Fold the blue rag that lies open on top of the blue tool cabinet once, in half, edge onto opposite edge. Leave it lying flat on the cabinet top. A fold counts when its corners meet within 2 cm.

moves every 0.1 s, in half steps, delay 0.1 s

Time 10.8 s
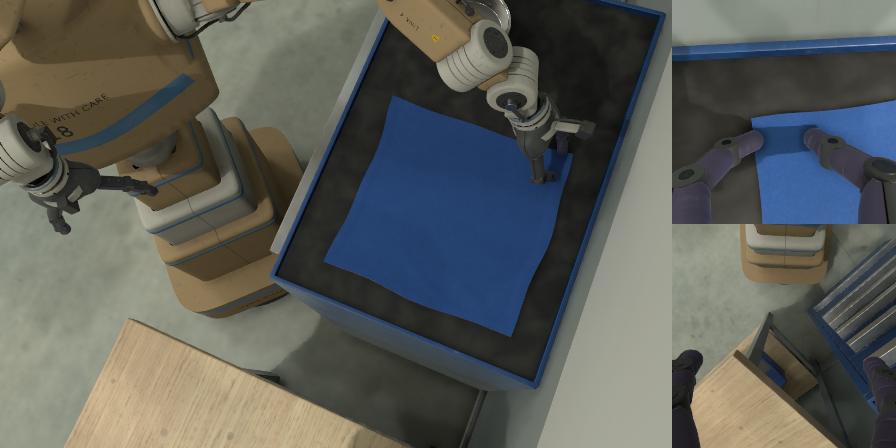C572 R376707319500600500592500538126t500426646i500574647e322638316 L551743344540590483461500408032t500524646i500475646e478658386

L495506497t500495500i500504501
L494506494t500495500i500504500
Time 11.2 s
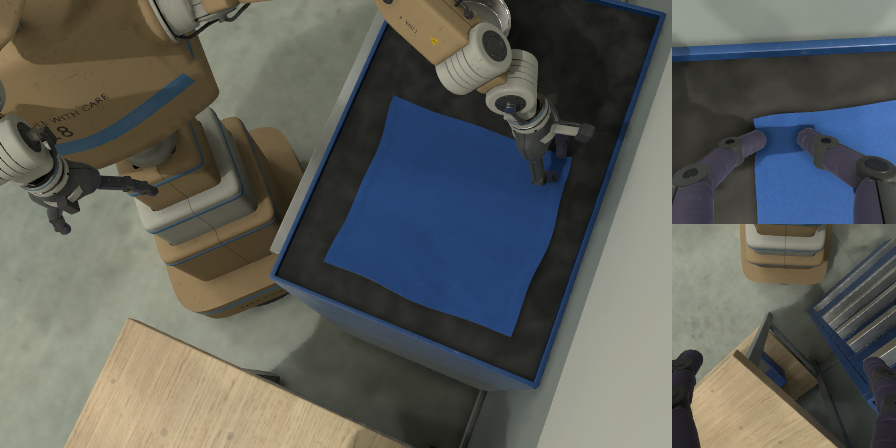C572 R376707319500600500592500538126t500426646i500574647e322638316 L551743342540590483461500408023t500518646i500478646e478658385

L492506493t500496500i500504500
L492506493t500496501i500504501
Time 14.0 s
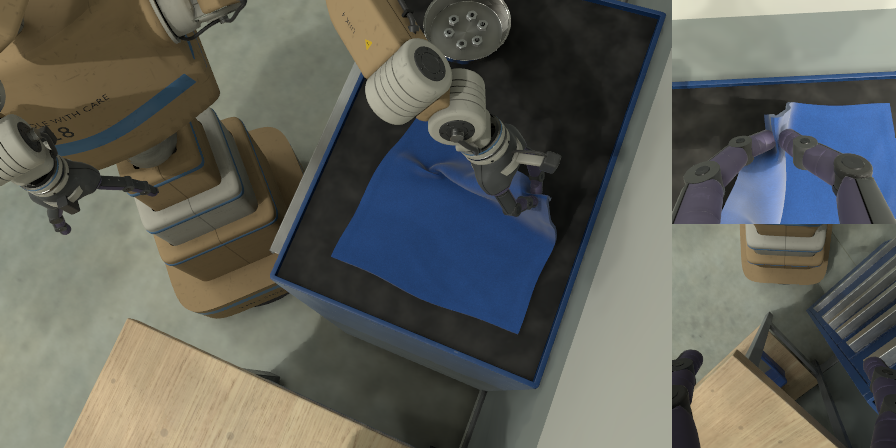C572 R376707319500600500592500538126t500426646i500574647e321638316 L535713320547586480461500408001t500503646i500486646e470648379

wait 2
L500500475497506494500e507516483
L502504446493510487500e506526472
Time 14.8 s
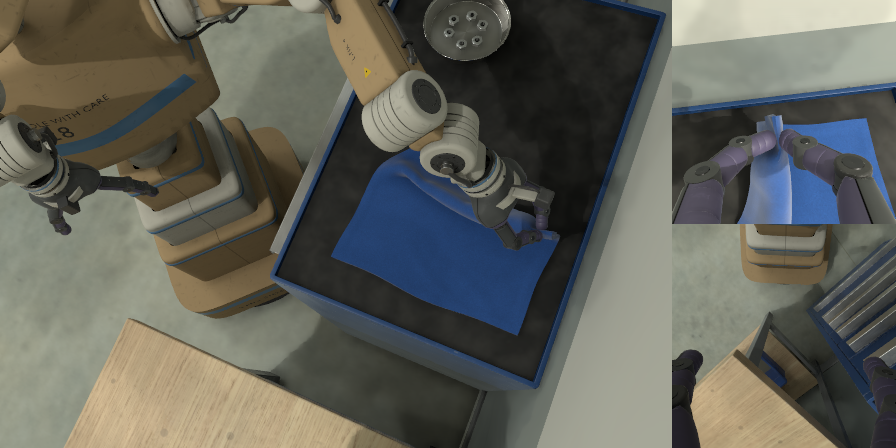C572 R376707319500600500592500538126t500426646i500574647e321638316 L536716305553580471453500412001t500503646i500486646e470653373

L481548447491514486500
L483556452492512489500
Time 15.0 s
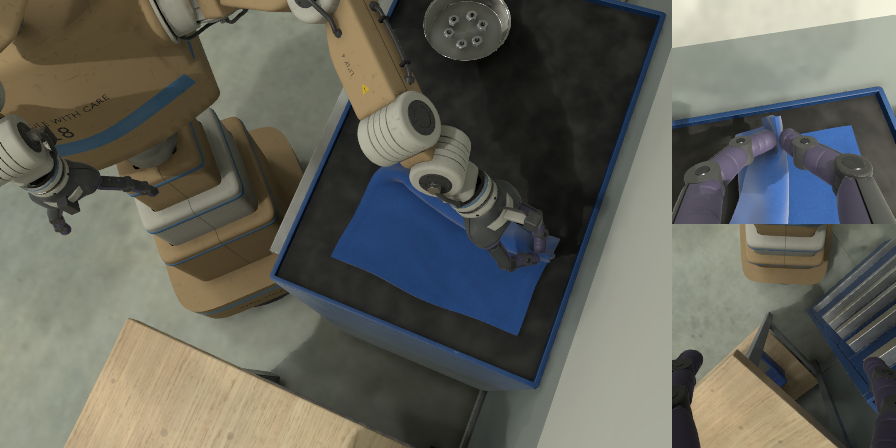C572 R376707319500600500592500538126t500426646i500574647e321638316 L535720298556575465448500415001t500503646i500486646e471656372

L488556464493510492500e516548483
L491552475495508493500e517550489
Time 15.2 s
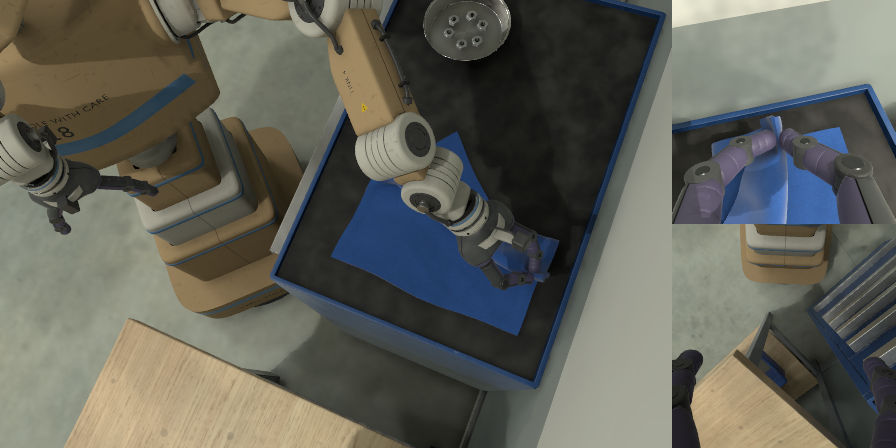C572 R376707319500600500592500538126t500426646i500574647e321638316 L533727293557572461444500417001t500503646i500486646e471659369

L494544486496504495500
L494536490496504495500i500542472
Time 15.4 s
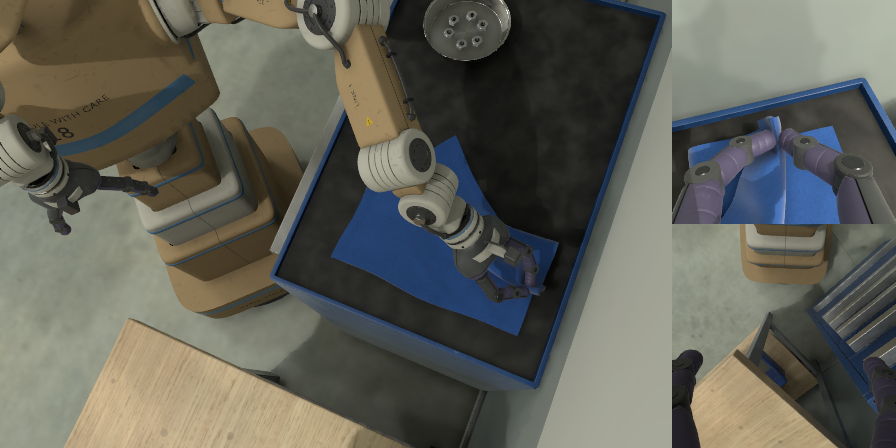C572 R376707319500600500592500538126t500426646i500574647e321638316 L533733290558570459442500419001t500504646i500486646e473664368

L494516494t500483488i500531482
L494500499t500508498i500506496
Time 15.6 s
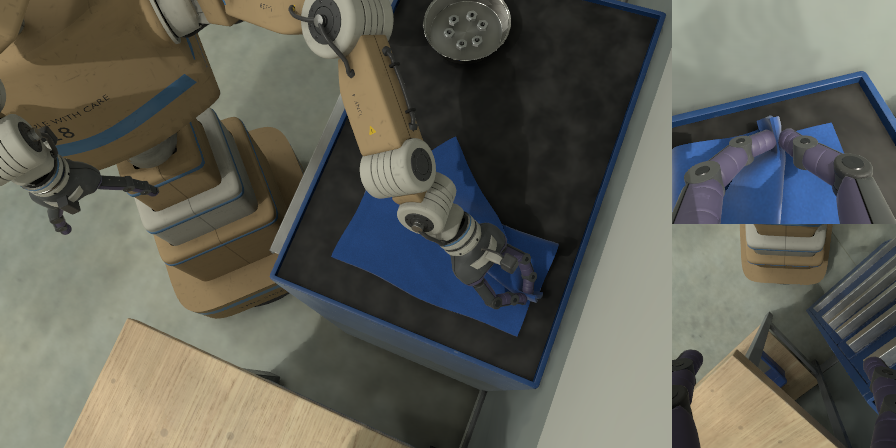C572 R376707319500600500592500538126t500426646i500574647e321638316 L532737288559569457441500419001t500504646i500486646e473667367

L494492499t500525500i500486500
L496492498t500527501i500480501
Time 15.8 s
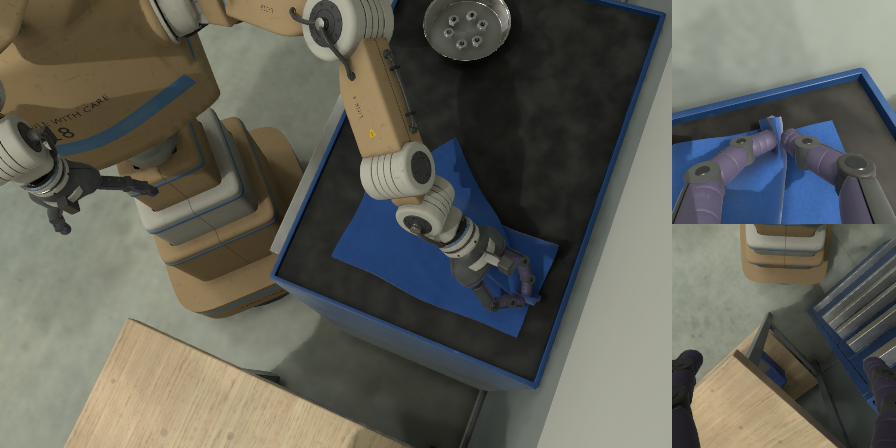C572 R376707319500600500592500538126t500426646i500574647e321638316 L532738288559568456441500420002t500507645i500488645e474667367

L496492498t500521501i500480502
Lt500507500i500491501
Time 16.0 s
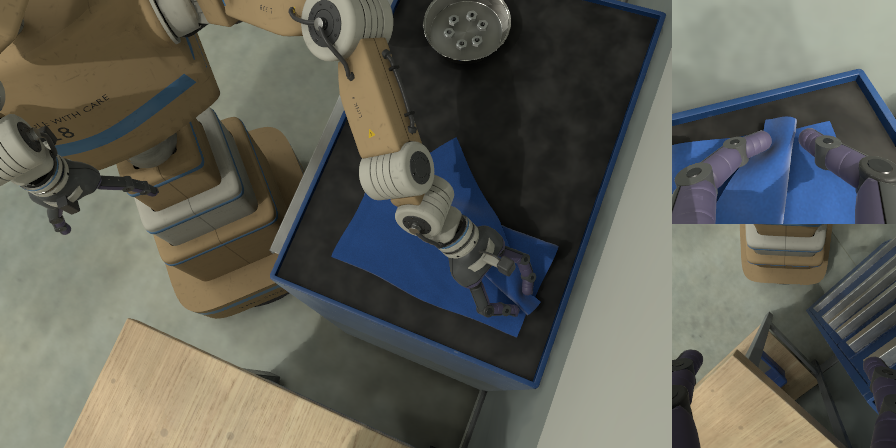C572 R376707319500600500592500538126t500426646i500574647e321638316 L532738287559568456441500420031t500525646i500478646e473667366

L496494500t500500501i500498500
Lt500498500
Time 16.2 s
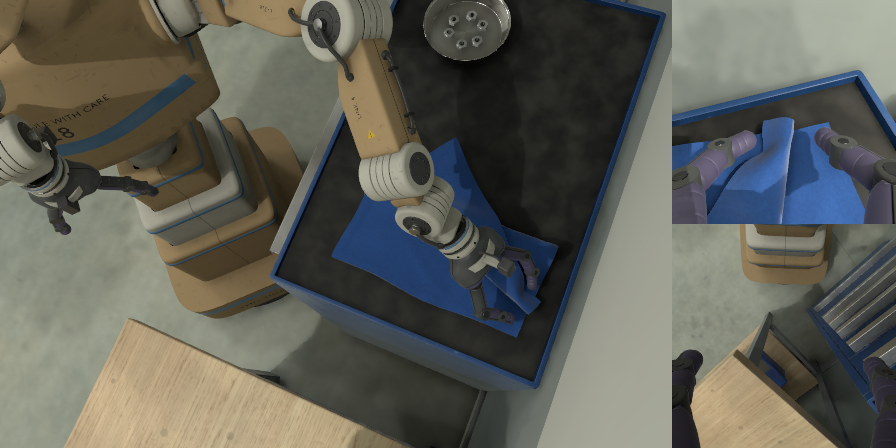C572 R376707319500600500592500538126t500426646i500574647e321638316 L532737287559568456441500420048t500533646i500469646e473667366

hold
hold
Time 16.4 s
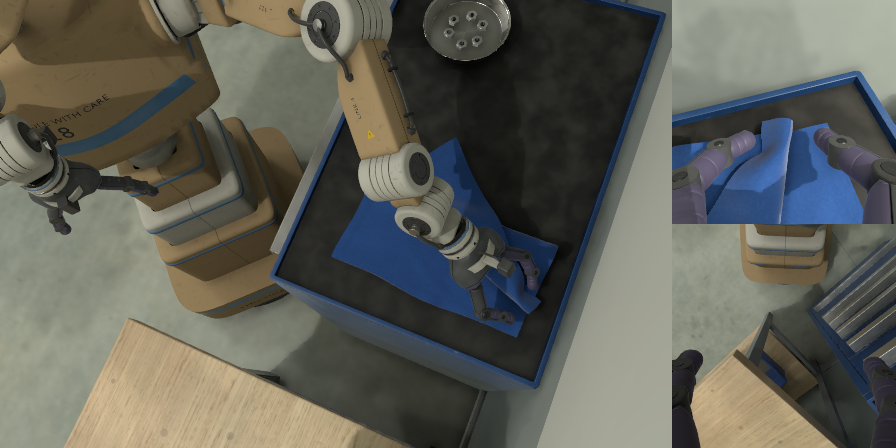C572 R376707319500600500592500538126t500426646i500574647e321638316 L532737287559568456441500420046t500532646i500469646e473667366

L488466505502492505500
L478436511502484513500e485480490
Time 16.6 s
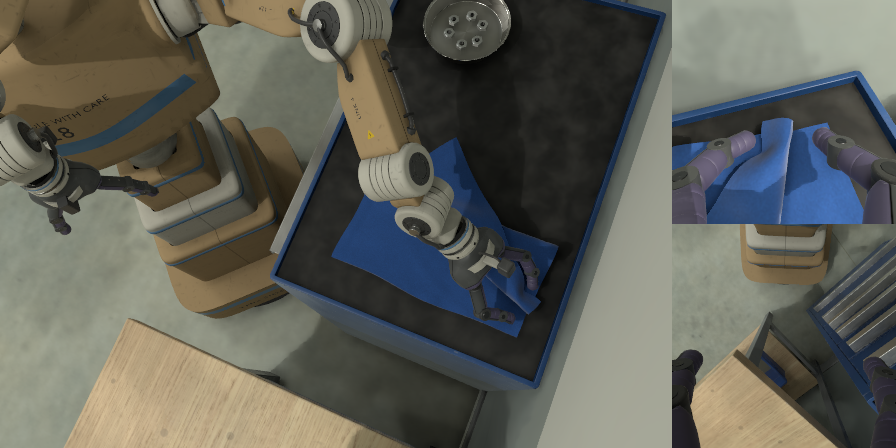C572 R376707319500600500592500538126t500426646i500574647e321638316 L532737287559569457441500419045t500531646i500469646e473667366

L472430526504478518500e489482494
L474444545506472523500t500496500i500504500e492486498
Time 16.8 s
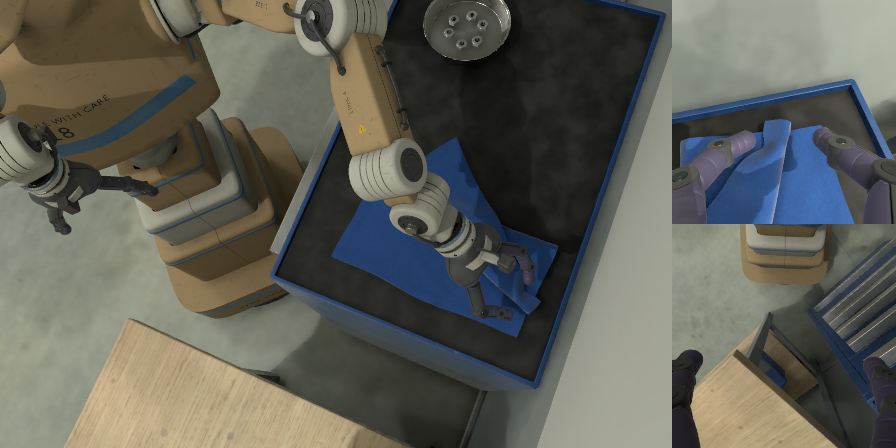C572 R376707319500600500592500538126t500426646i500574647e321638316 L529729288558572461447497415045t500531646i500469646e472664366

L474460565507470524500t500493499i500511498e494482506
L472472581507470524500t500497500i500504500e501480519
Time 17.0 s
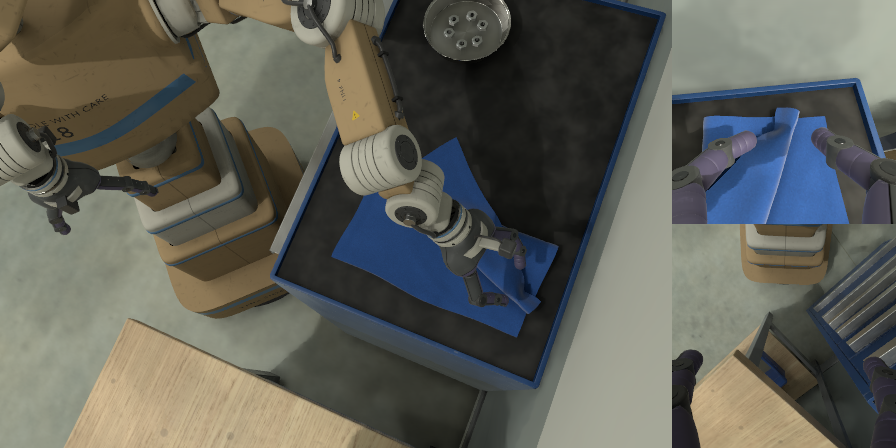C572 R376707319500600500592500538126t500426646i500574647e321638316 L527724294555577468456495410041t500529646i500471646e471662367

L472480594507470524500t500490498i500514497e507478533
L474486599506470523500t500501500i500497501e506472540
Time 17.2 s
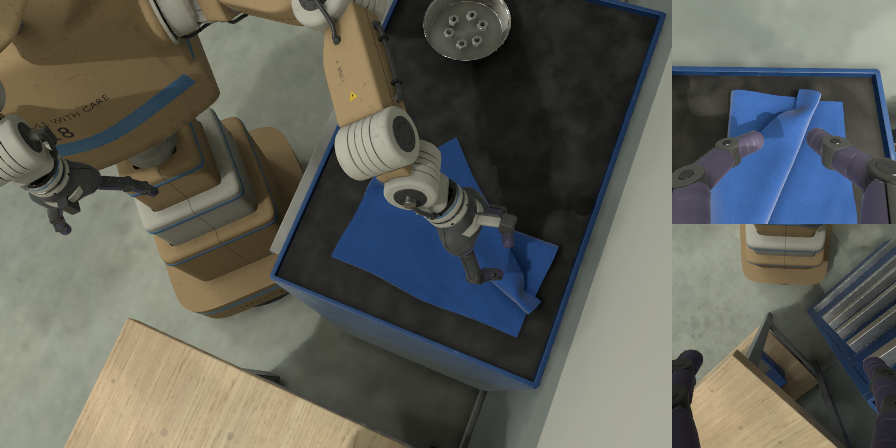C572 R376707319500600500592500538126t500426646i500574647e322638316 L524722303551583476466493406033t500526645i500476646e472659370

L473494606507470524500t500503501i500496501e503466545
L470500602507470524500e500468543
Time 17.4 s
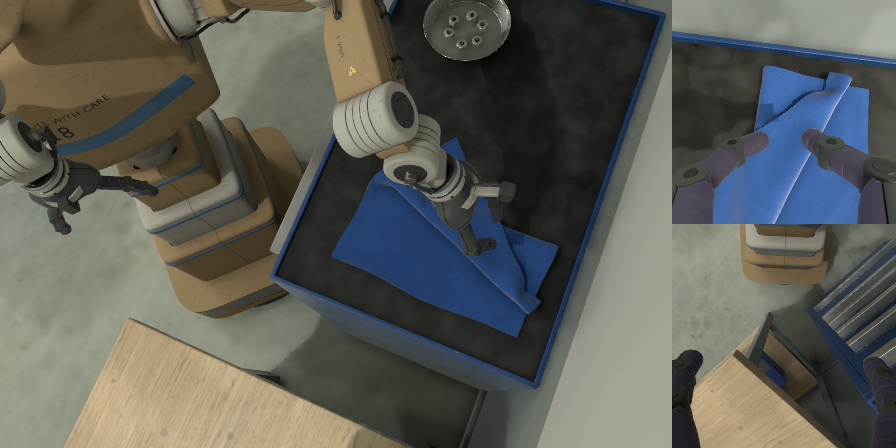C572 R376707319500600500592500538126t500426646i500574647e321638316 L521721313546587482477492403029t500524645i500478645e473656376

L469506599507468524500e500472543
L468512594507470524500e501480539
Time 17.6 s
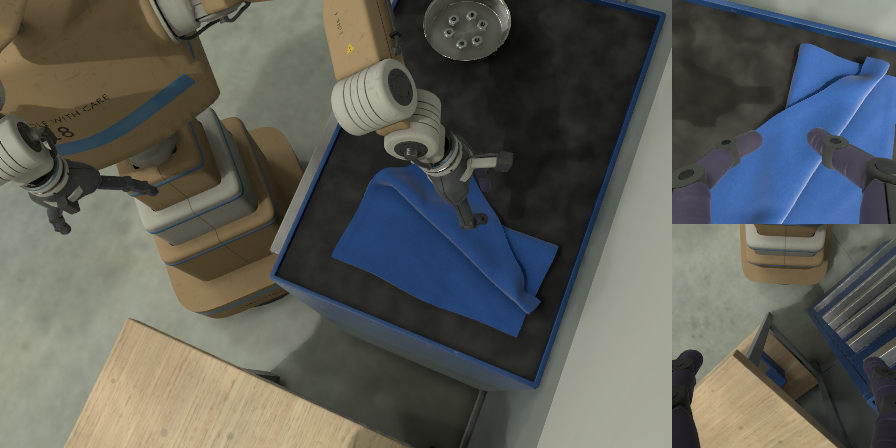C572 R376707319500600500592500538126t500426646i500574647e321638316 L518722324540591488488493401036t500527646i500474646e473652382

L466514588507470524500e499482536
L465518586507470524500e500488534
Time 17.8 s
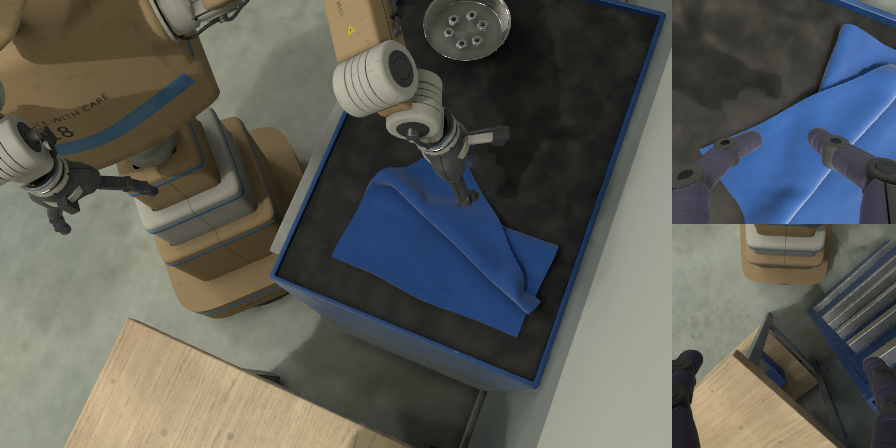C572 R376707319500600500592500538126t500426646i500574647e321638316 L515724334533594494500494400036t500527646i500474646e474650387

L467520578506472523500e502494530
L470522568506476522500e500494525
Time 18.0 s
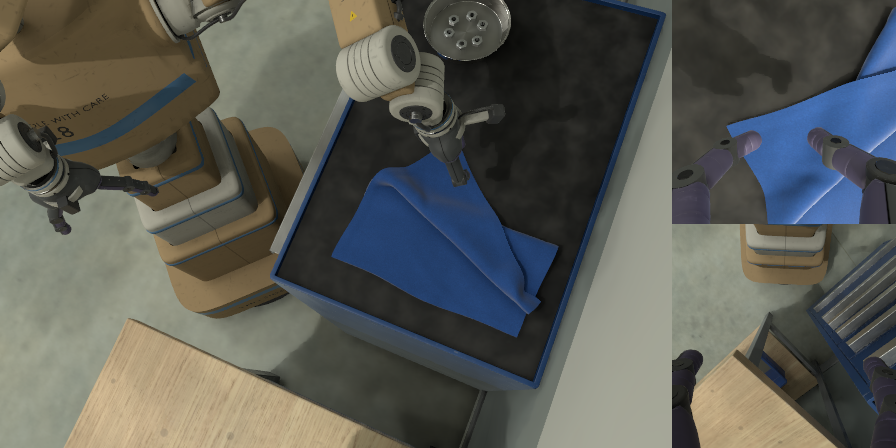C572 R376707319500600500592500538126t500426646i500574647e321638316 L511726343525597499511496401036t500527646i500474646e474648392

L482512542504486514500e501496512
L492502514
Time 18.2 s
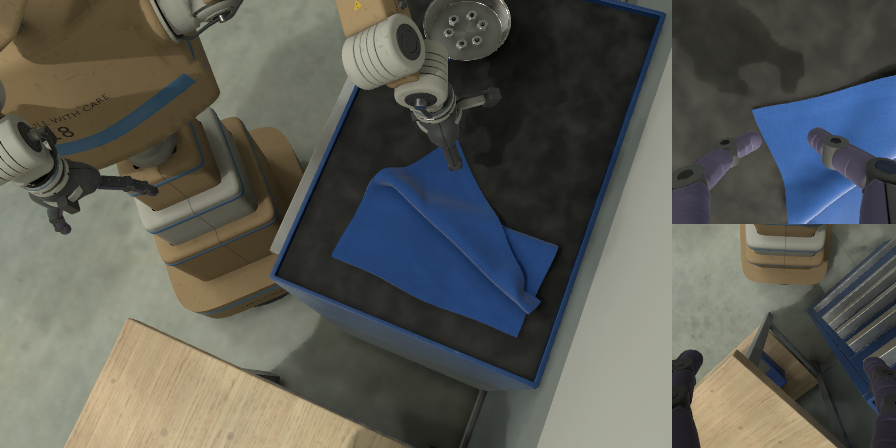C572 R376707319500600500592500538126t500426646i500574647e321638316 L508729349518598503519499402036t500527646i500474646e474648396

L495498504502498501500
hold
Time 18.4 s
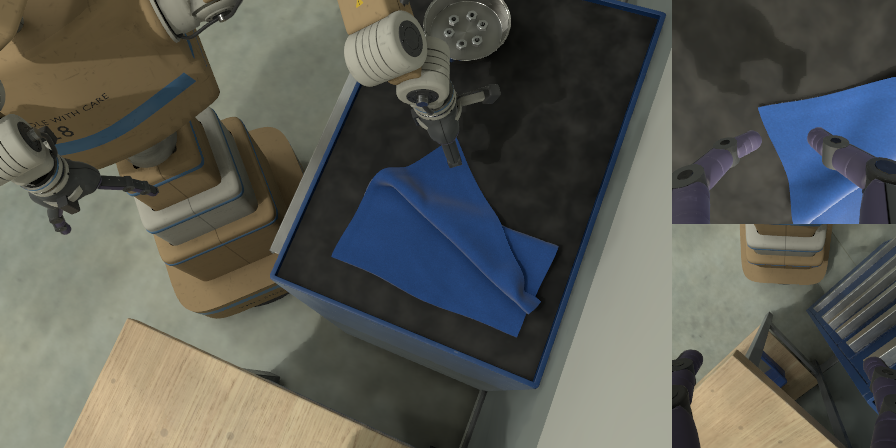C572 R376707319500600500592500538126t500426646i500574647e321638316 L508729350517598503519499402036t500527646i500474646e474647396

L497498501
L497514501500498500500
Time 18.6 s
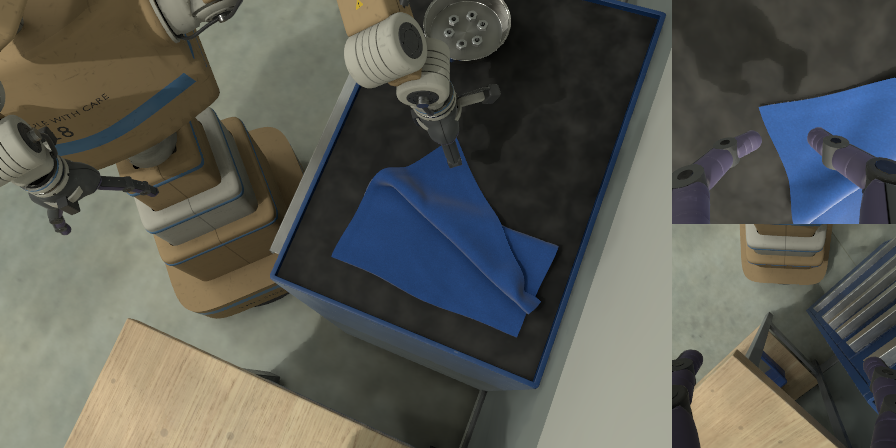C572 R376707319500600500592500538126t500426646i500574647e321638316 L508729350517598504520500402036t500527646i500474646e474647396

L499532502500494500500
L499536502500492500500
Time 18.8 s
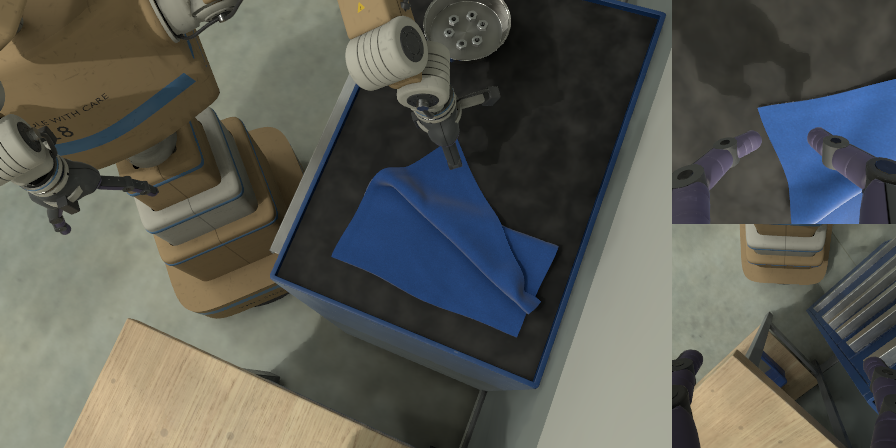C572 R376707319500600500592500538126t500426646i500574647e321638316 L508732350517598504521500402036t500527646i500474646e474648396

L500532500500494500500
L500530500500494500500
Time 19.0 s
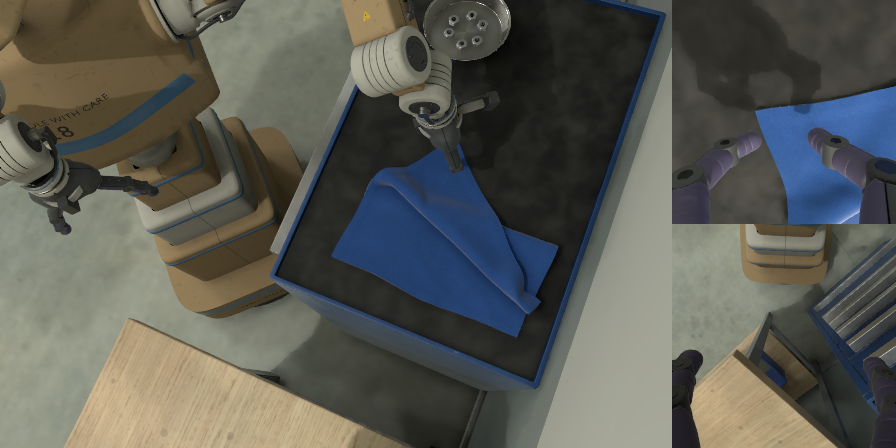C572 R376707319500600500592500538126t500426646i500574647e321638316 L508736350517599505524500403036t500527646i500474646e476650395

L500526500498494499500
L497522501498496499500
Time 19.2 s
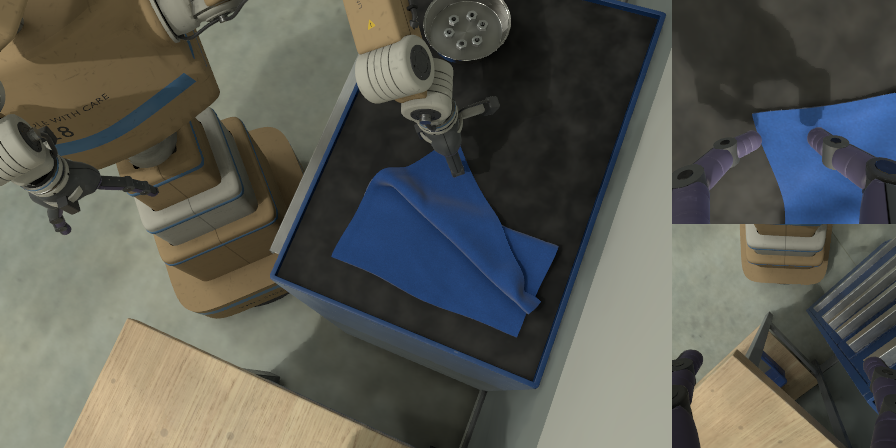C572 R376707319500600500592500538126t500426646i500574647e321638316 L509740350516599505526501404036t500527646i500474646e477652394

L497520501500496500500t500496500i500503500
L498512499t500492498i500511498
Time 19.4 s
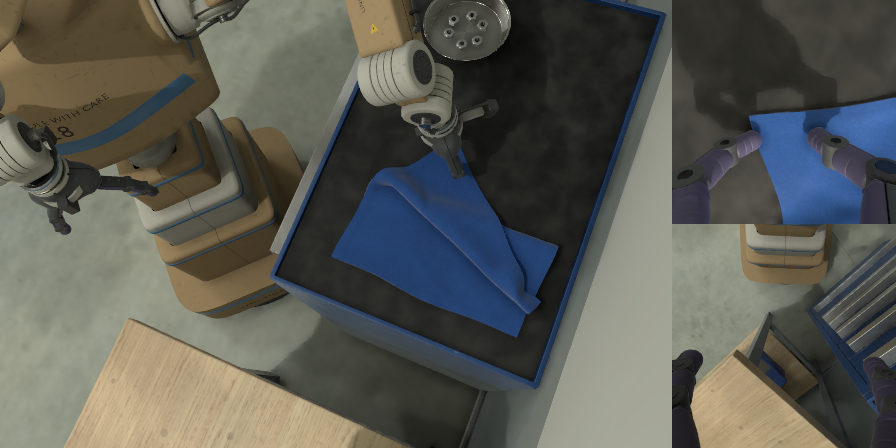C572 R376707319500600500592500538126t500426646i500574647e321638316 L509742350516599505528500404036t500527646i500474646e478653394

L500502496t500480493i500528490
L501502494t500471486i500540478
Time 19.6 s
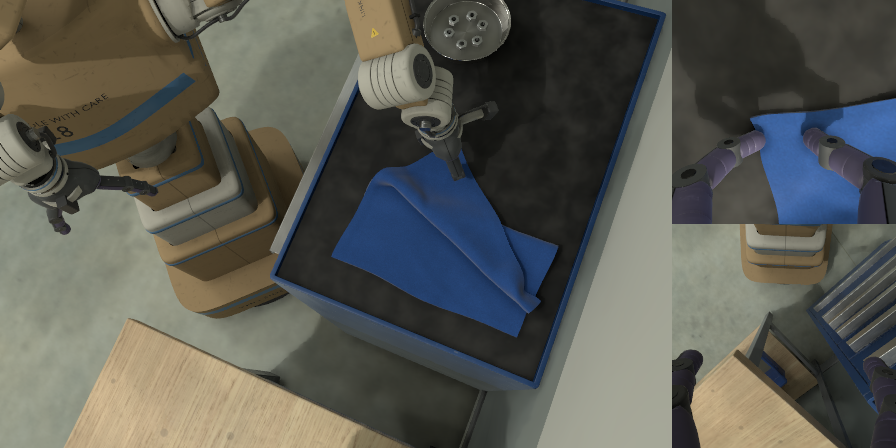C572 R376707319500600500592500538126t500426646i500574647e321638316 L509743349516599505529500404024t500521645i500481645e478654393

L501500494t500473487i500535479
L498496495i500529483
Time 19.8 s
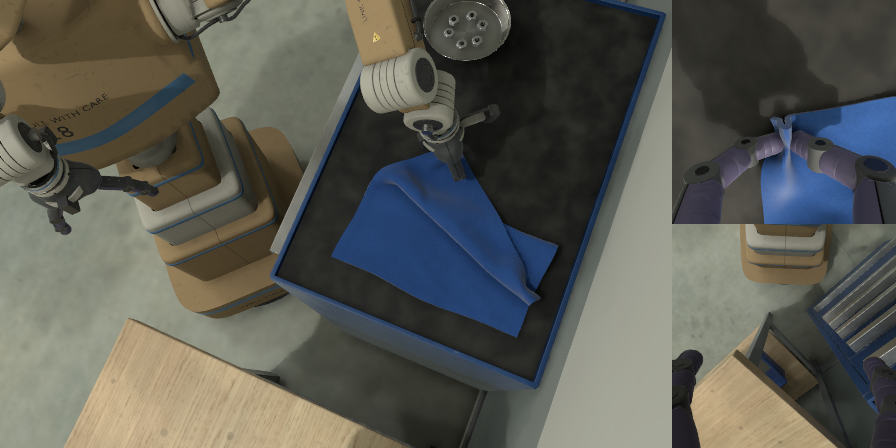C572 R376707319500600500592500538126t500426646i500574647e322638316 L509744348516599505529500404002t500511641i500493640e478654392

L497496494t500479490
L499496493t500479489i500530482
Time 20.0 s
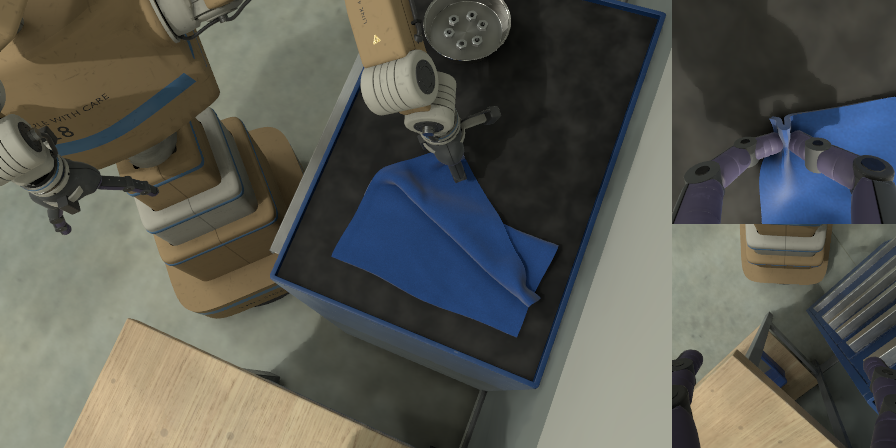C572 R376707319500600500592500538126t500426646i500574647e321638316 L510743348516599505529500404001t500511642i500492641e478654391

L500498491t500478488i500531480
L499498493t500477488
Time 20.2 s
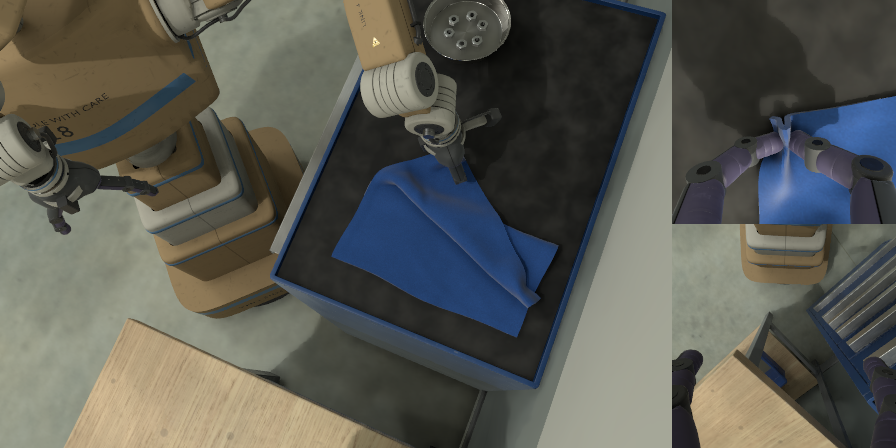C572 R376707319500600500592500538126t500426646i500574647e321638316 L510743347516599505529500404001t500511642i500492642e477654390

L499498493
Li500532480
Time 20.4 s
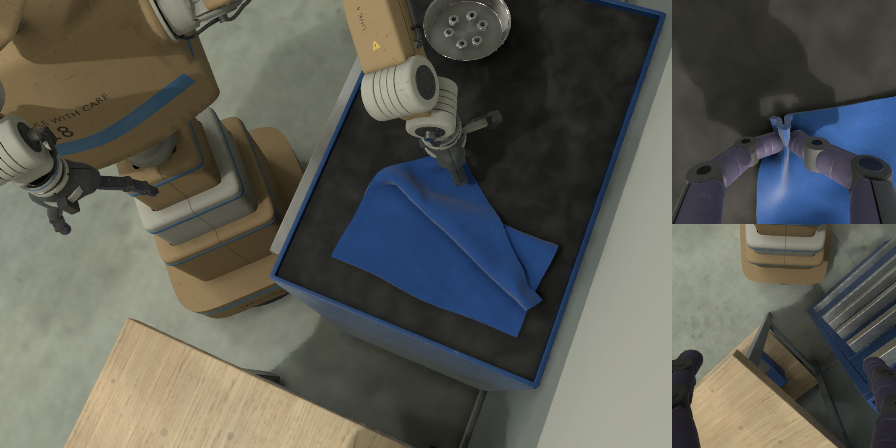C572 R376707319500600500592500538126t500426646i500574647e321638316 L510743346516599505529500404001t500510642i500492642e477654389

L497494501498504499500t500477487
L496478500500514500500i500533479
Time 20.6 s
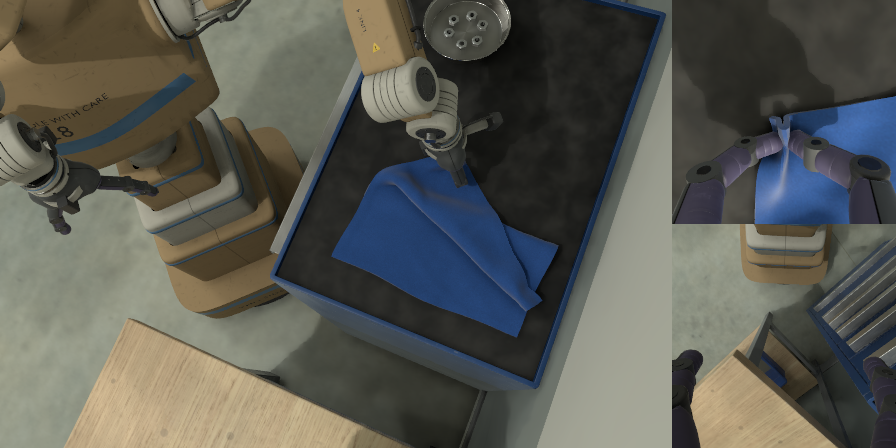C572 R376707319500600500592500538126t500426646i500574647e321638316 L510743345516599505528500404001t500510643i500492642e477654388

L494460499500526500500
L491448495500534500500t500476486
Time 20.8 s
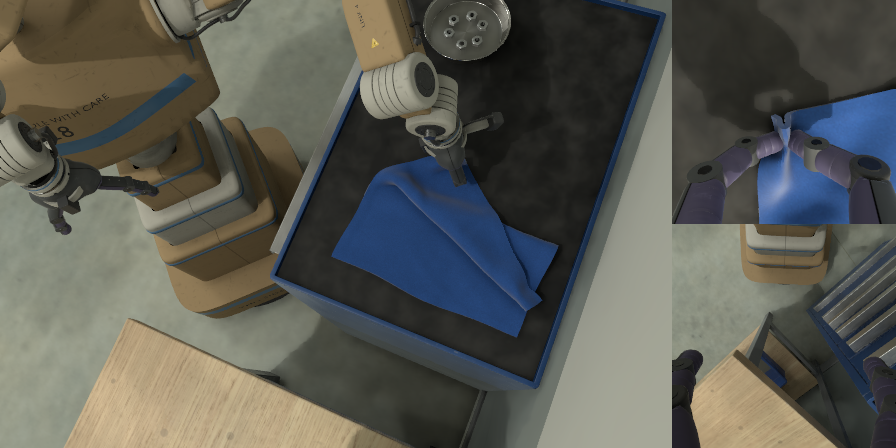C572 R376707319500600500592500538126t500426646i500574647e321638316 L510741345516599504522500402001t500510643i500492642e477653389

L489444494500536500500i500533478
L486448492502536501500
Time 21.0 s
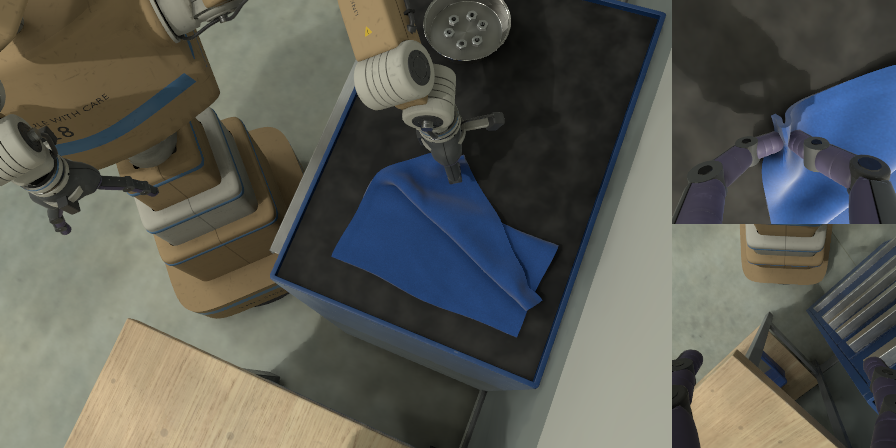C572 R376707319500600500592500538126t500426646i500574647e321638316 L509735344517599501508500400001t500510643i500492642e475650391

L483452489502536501500
L483454486499536502500
